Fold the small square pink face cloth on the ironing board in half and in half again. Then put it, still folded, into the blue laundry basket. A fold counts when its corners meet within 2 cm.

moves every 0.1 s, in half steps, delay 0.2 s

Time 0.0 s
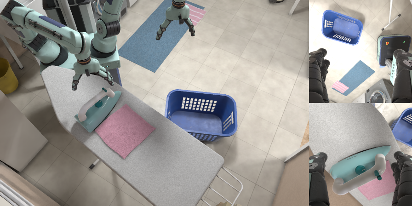C559 R425752430500600500597500524152t500408677i515590678m485590678e348687476 L527731496500600500403500476152t500592677i515409678m485409678e464676557

hold
R500496500 L500496500
R500488500e500488500 L500488500e500488500
R500476500e500474500 L500476500e500474500
R500464500e500462500 L498464501e500462500
R497456499e500458500 L498456501e500458500
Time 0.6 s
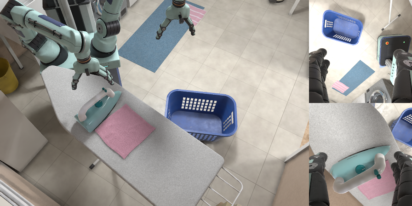C559 R425750430500600500597500524152t500408677i515590678m485590678e348686476 L527729495500600500403500476152t500592677i515409678m485409678e464676557

R500448500e501458502 L500446500e502458499
R500448500e501458502 L500448500e501460497
R500454500e500460500 L500456500e499460498
R500462500e499460498 L500462500e500460500
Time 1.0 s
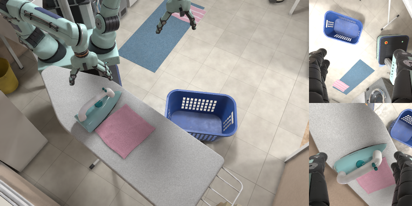C559 R425740430500600500597500524152t500408677i515590678m485590678e348677476 L527719495500600500403500476152t500592677i515409678m485409678e464667557

R500462500e500460500 L500462500e500460500
R500460500e500460500 L500458500e500460500
R500460500e500458500 L500460500e500460500
R498460501e500458500 L500460500e500458500
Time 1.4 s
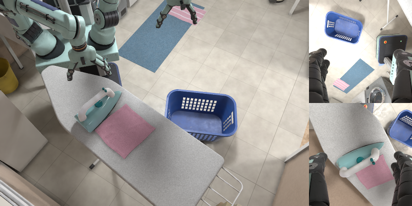C559 R424731430500600500597500524152t500408677i515590678m485590678e348668476 L527710496500600500403500476152t500592677i515409678m485409678e464658556

R498460501e500458500 L500460500e500458500
R500460500e500458500 L500458500e500458500
R500458500e500458500 L500458500e500458500
R500458500e500458500 L500458500e500458500
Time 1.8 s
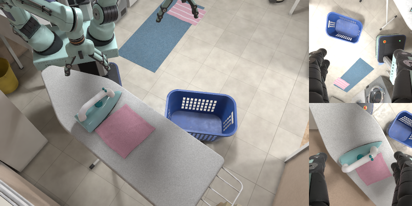C559 R424722430500600500597500524152t500408677i515590678m485590678e348659476 L527701495500600500403500476152t500592677i515409678m485409678e464649556

R500456500e500458500 L500458500e500458500
R500458500e500458500 L498458501e500458500
R500462500e500458500 L498460501e499458503
R500468500e497458499 L500468500e499458503
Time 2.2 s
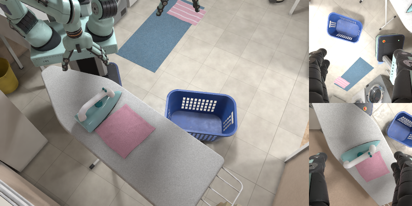C559 R424713430500600500597500524152t500408677i515590678m485590678e348650476 L527692495500600500403500476152t500592677i515409678m485409678e464640556

R500478500e497468499 L500480500e498468501
L500492500
hold
hold
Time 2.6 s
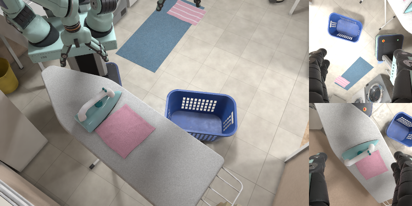C559 R425707430500600500597500524152t500408677i515590678m485590678e348642476 L527686496500600500403500476152t500592677i515409678m485409678e464632557

hold
hold
R508504498497514499500t500501500i500499500m500499500 L495510485499508503500t500498500i500502500m500502500
R519512498496528500500t500505500i500495500m500495500 L493522468499516503500t500495500i500505500m500505500
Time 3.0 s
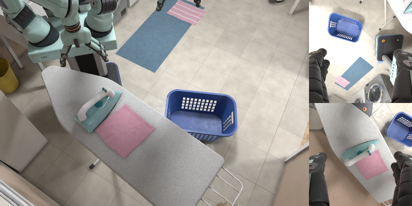C559 R425707430500600500597500524152t500408677i515590678m485590678e348642476 L527686496500600500403500476152t500592677i515409678m485409678e464631557

R530520497494544501500t500508500i500492500m500492500 L491534449498524505500t500492500i500508500m500508500
R539524494491556500500t500510500i500490500m500490500 L486542435497530508500t500490500i500510500m500510500
R541524493488562499500t500510500i500490500m500490500 L486548429496534506500t500489500i500511500m500511500
R542524495488564497500t500509500i500489500m500489500 L484548430496534506500t500491500i500511500m500511500
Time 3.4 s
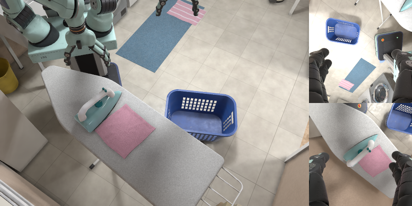C559 R429710430499600496600501499146t500415677i515583679m485583679e351643476 L525692487497600499401497490147t500585677i515416678m485416678e467632553

R542524495488564497500t500507499i500490499m500490499 L484546430495534507500t500493500i500511500m500511500
R541526493487562495500t500506499i500490499m500490499 L484546430495534507500t500495500i500511500m500511500
R541526493488562493500t500506500i500490500m500490500 L486548431495534507500t500495500i500511500m500511500
R541524493487562491500t500507500i500489500m500489500 L484548430492534506500t500493500i500511500m500511500
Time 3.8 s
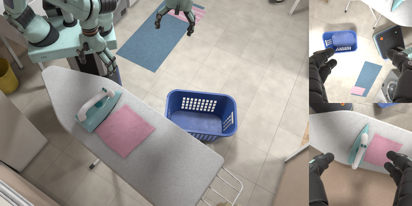C559 R438716428497599488588497452122t500426677i515570678m485570678e361646479 L522702472491600498402491516122t500574677i515430678m485430678e473635544

R542526495487562491500t500508500i500488500m500489500 L484546430492534506500t500492500i500511500m500511500
R542526495487560491500t500508500i500488500m500488500 L485546432492534506500t500492500i500511500m500511500
R541526493486560489500t500509500i500489500m500488500 L486548429492534506500t500491500i500511500m500511500
R541526493485562487500t500509500i500489500m500488500 L484548430492532506500t500491500i500512500m500512500
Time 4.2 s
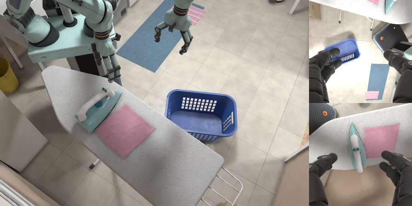C559 R448722427496598481556486418101t500434677i515557678m485558678e371650482 L519713456485599497410488541101t500566677i515443678m485443678e478640533

R539526494485562487500t500509500i500488500m500488500 L484546430489532505500t500491500i500512500m500512500
R539526494484560486500t500509500i500488500m500488500 L484546430489532505500t500491500i500512500m500512500
R539528492485560483500t500509500i500488500m500488500 L484548430489534505500t500491500i500512500m500512500
R536530491485560483500t500510500i500488500m500488500 L486548429489534505500t500491500i500512500m500512500
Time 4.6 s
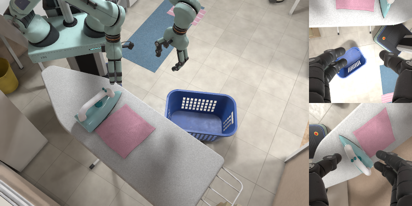C559 R456727426493596473512474404077t500444677i515544678m485544678e381656486 L516723441480598495424487563077t500556677i515457678m485457678e484647522

R529536490485558483500t500510500i500489500m500489500 L484548430487532506500t500490500i500511500m500511500
R523540489484558481500t500511500i500495500m500495500 L483548433487532506500t500489500i500506500m500506500
R518542487483558479500t500511500i500496500m500496500 L481548434487532506500t500488500i500504500m500504500
R515542486482558477500t500512500 L477550434487532506500t500488500
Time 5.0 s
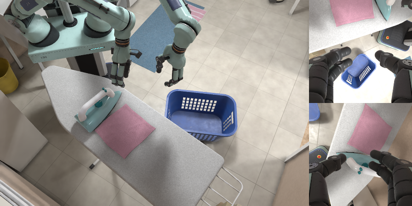C559 R464735424492594466466465412052t500456677i515530678m485530678e390663489 L513734426474596494443490581052t500545677i515470678m485470678e489656509

R515544486482558477500t500501500 L474552437487532504500t500498499
R516546488482558477500t500507498i500493498m500493498 L472550438487532504500t500495499i500504499m500504499
R516544488481556476500t500502500i500499500m500499500 L470550439487532504500i500500499m500500499
R515544486482556473500t500505500m500501500 L469552437485532505500t500498500i500501500m500501500
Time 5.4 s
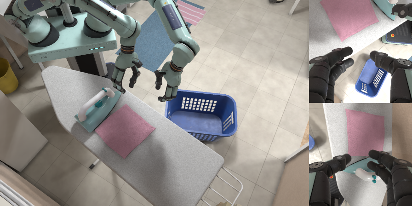C559 R467744421490591459427465441040t500466677i515528678m485528678e396669492 L507745411468595493465495594039t500534677i515473678m485473678e492668498

R515544486482556473500t500500501i500501501m500501501 L468552438485530505500t500495499i500503499m500503499
R515542486482552473500t500506498i500496499m500496499 L469550442484530503500t500492498i500506499m500506499
R513536489485542478500t500501500i500501500m500501500 L476540451486524503500
R508524494488530484500 L483528466490516503500t500501501i500496501m500496501
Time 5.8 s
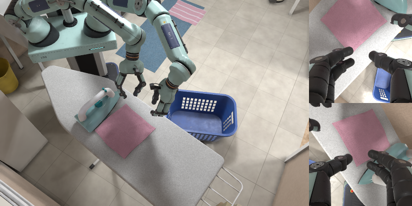C559 R471754417489587452404477481034t500469676i515526678m485526678e403677495 L501756398463592492489504599032t500530676i515475678m485475678e492681486

R505512497493516490500t500499501 L491514482494508501500
L495504494
L499498498500500500500
L500498500
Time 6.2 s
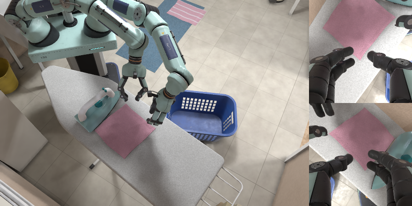C559 R473759416488585448401487501033t500471676i515527678m485527678e406682497 L498761391461591490499510599032t500528676i515474678m485474678e490690479

hold
R498502501 L498502501
R490520498502500499500 L492518497
R484544494 L486538494
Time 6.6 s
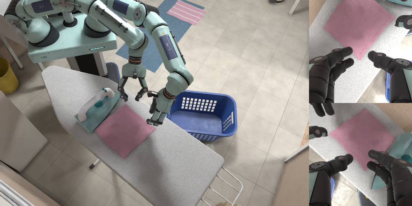C559 R473759416488585448401487501033t500471676i515527678m485527678e406682497 L498761391461591490499510599034t500529677i515473678m485473678e490691479

R477564489504500500500 L480556490500498500500
R475572490504500500500e498508481 L478564491
R478568491 L481560494
R484560494502500499500 L487552495500498500500
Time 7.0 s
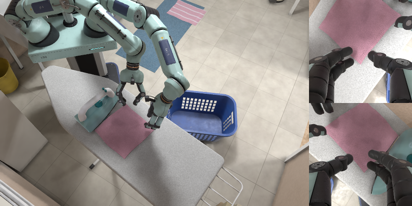C559 R469769414488586450401487501033t500471676i515527678m485527678e406683496 L495771390461591490499510600034t500529677i515473678m485473678e490693478

R492546497 L495542498
R497534499502500499500 L497532499
R500518500 L498518501
hold
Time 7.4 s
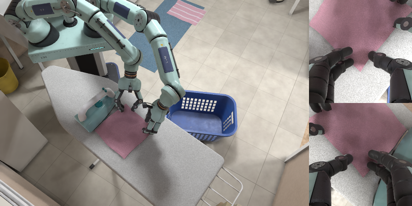C559 R466781413488586451401487501033t500471676i515527678m485527678e407686494 L492781389461591490498510600034t500529677i515473678m485473678e491697477

L500500500
hold
hold
R500502500
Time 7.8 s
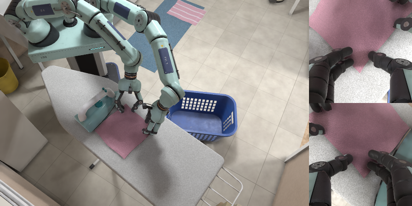C559 R466783413489587451401487501033t500471676i515527678m485527678e407687493 L492783389461591490498510599034t500529677i515473678m485472678e491698477

R499504498m500500501 L497504499
R498506496
R498506496
Rt500499501 L498504501
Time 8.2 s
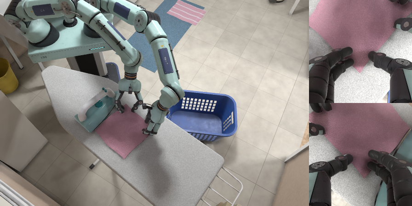C559 R466783413489587451401487501033t500471676i515527678m485527678e407687493 L492783389461591490498510599034t500529677i515473678m485473678e491698477

hold
hold
L497504499500500500500
hold
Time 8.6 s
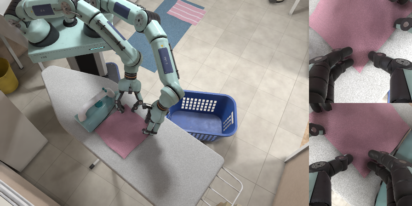C559 R466783413489587452401487501033t500472677i515527678m485527678e407687493 L492783389461591490498510599034t500529676i515473678m485472678e491698477

hold
Rt500502500i500499500m500498500 Lt500498500i500502500m500502500
R500506496501498502500t500505500i500496500m500495500 L498504501500502500500t500495500i500505500m500505500
R500506496500496504500 L496506502498504501500
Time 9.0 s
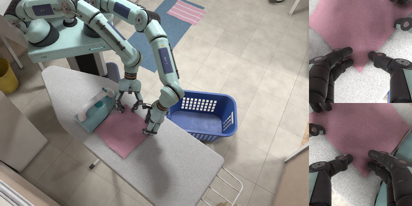C559 R466783413489587452401487501033t500472677i515527678m485527678e407687493 L492783389461591489498511599034t500529677i515473678m485472678e492697477

R500506496500496504500t500505500i500496500m500494500 L496506502498506501500t500495500i500505500m500505500
R502506495500494504500t500506500i500496501m500494500 L497504504498506501500t500495500i500505500m500505500
R502508495502494504500i500496500m500494499 L496504502498506501500t500495500i500505500m500505500
R500508496502494504500t500506499i500495500m500493499 L496506502497508499500t500495500i500505500m500506500
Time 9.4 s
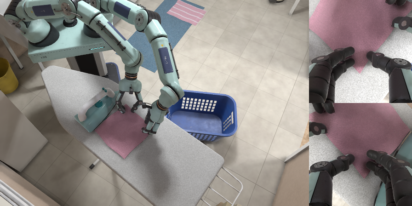C559 R467783412488587451401485498025t500476677i515523678m485524679e407688493 L491783389461591489501512599026t500525677i515478678m485475678e492697478

R500508496502492504500t500506500i500494500 L496506502497508499500t500494500i500505500m500506500
R500508496501492506500t500506500i500495500m500494500 L495504504497508499500t500494500i500505500m500506500
R500506496501492506500t500506500i500495500m500494500 L497504504496510500500t500494500i500505500m500507500
R500508496503490505500t500506500i500494500m500494500 L497506504496512500500t500494499i500505500m500507499
